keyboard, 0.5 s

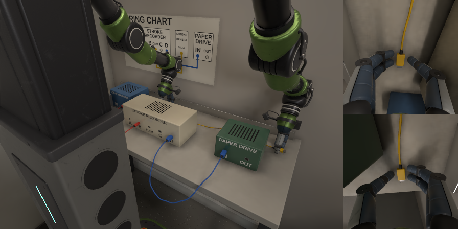R 410 543 635, 0 100 0, 59 0 81, 27, tips 0 -23 145, 12 21 146, -12 22 147. L -42 544 955, 0 100 0, -57 0 -82, 28, tips 0 23 146, 12 -22 146, -12 -22 147. Base. Camera 561, -1 52 86, 100 2 0

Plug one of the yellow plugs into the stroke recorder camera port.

R> f3 L> f2 x1
